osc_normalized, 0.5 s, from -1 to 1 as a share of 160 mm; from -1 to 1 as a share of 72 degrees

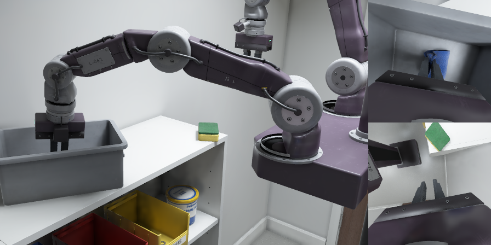R 378 -193 183, 0 0 -100, 100 6 0, 22. L 549 455 36, 19 -1 -98, -52 -85 -9, 10. Camera -267 994 499, 58 -74 -34, -78 -62 3

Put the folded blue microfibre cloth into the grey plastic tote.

[0.000, 0.000, 0.000, 0.000, 0.000, 0.000, 0.59, 0.001, 0.009, 0.068, -0.002, 0.002, 0.000, 0.50]
